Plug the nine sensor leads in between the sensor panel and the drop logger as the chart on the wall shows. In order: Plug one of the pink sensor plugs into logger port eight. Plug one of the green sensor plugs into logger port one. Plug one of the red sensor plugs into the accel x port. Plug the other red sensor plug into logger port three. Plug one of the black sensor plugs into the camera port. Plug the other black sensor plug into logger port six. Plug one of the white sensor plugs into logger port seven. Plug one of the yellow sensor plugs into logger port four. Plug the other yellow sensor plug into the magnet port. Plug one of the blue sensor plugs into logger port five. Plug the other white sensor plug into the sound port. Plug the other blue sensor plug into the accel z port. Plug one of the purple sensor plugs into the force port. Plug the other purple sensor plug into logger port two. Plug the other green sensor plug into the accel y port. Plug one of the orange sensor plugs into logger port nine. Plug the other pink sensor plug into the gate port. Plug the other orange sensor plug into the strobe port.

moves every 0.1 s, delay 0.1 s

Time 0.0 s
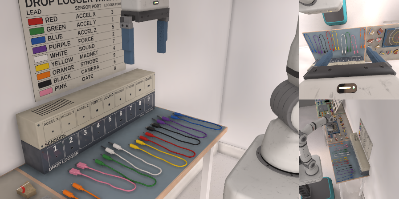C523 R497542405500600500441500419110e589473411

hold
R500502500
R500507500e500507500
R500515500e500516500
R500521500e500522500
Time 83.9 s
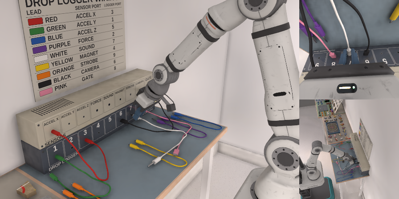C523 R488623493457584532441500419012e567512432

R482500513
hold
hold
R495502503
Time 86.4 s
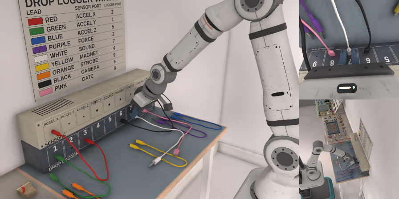C523 R485622495455583533441500419012e566512433

hold
R499502501500500500514
R497503502500500500513
hold
R498502501
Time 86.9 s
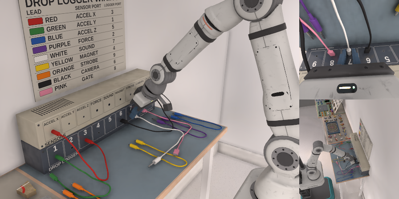C523 R484623496455583533441500419025e565512433

hold
hold
hold
hold
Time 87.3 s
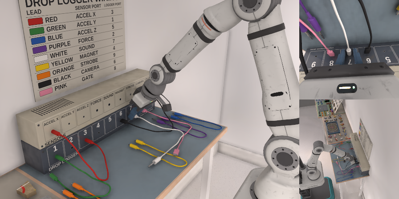C523 R484623496455583533441500419025e565512433

R504489497500500500503
R508475493
R514458489
R517447487500500500495
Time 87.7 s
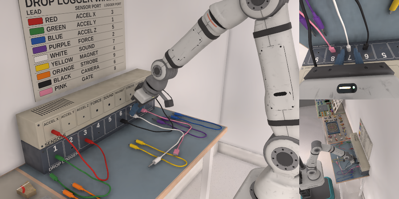C523 R486616494455583533441500419028e569511430

R519441486
R518442483
R512453478499500498505
R505467470498500496500
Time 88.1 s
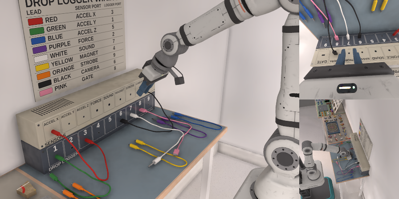C523 R494593487455583533441500419023e585506418

R496482459496500495500
R490494450495501494500
R487507449495501493500
R487519454495501494500
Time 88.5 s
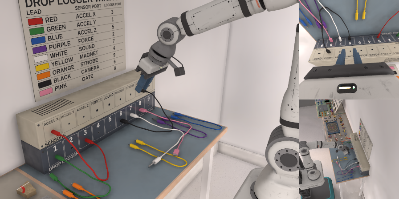C523 R491587467462588529440501420023e592506412

R490535465496500496500
R493547475498500498500
R495556483
R497557487
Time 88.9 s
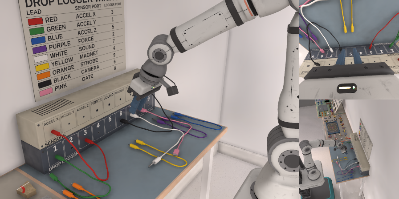C523 R488602457466590527440501420023e586506413

R499546491
R499532493
R499516496
hold
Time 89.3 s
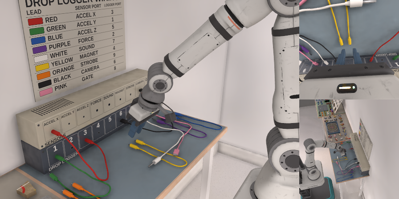C523 R487619453466590526440501420023e576507416

hold
hold
hold
R500508500
R500516499500501500500
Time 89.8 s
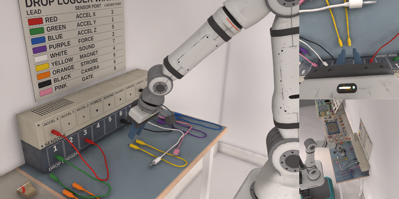C523 R487619453466590526440500420023e575507417

R499521499
R499519499
R500517499
R500514499
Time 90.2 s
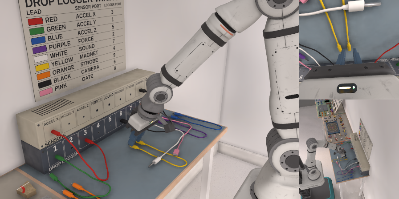C523 R486627453466590526439500421023e570509418

R500508500
hold
hold
R500501500500501500477
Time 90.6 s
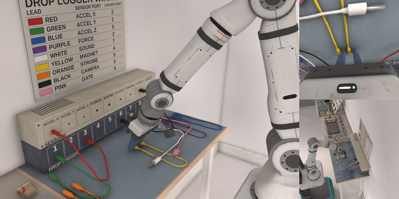C523 R486630453466590526439500421023e567509419

hold
hold
hold
hold
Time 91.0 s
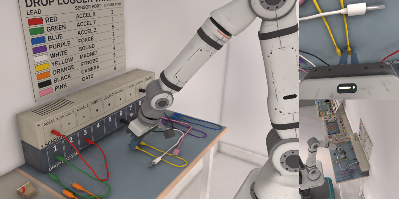C523 R486630453466590527439500421010e567509419

hold
hold
hold
R499488501
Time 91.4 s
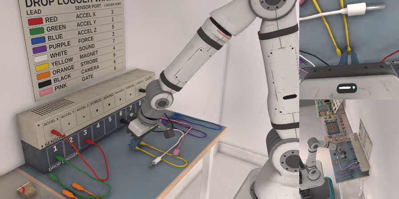C523 R486630453466590527439500421010e567509419

R499473501
R498454501
R496443500500499500500
R492442500
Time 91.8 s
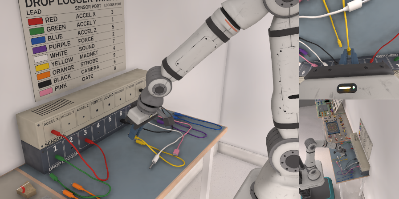C523 R485614453466590527439500421010e578507416

R489450499
R483469499
R480487499500499500500
R480502500
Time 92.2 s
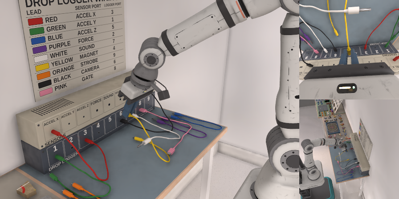C523 R479600453466590526440501420010e580507415

R482509501
R479519502500499501500
R475530504
R475537507
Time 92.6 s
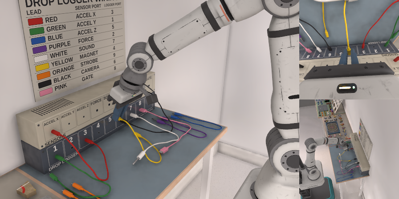C523 R472605453466590526440500420010e573508416

R480538508
R487533508
R491525506
R496514504
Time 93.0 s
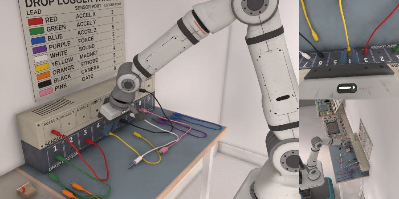C523 R464621457466590526441500420010e557513421

hold
R500500500
hold
hold
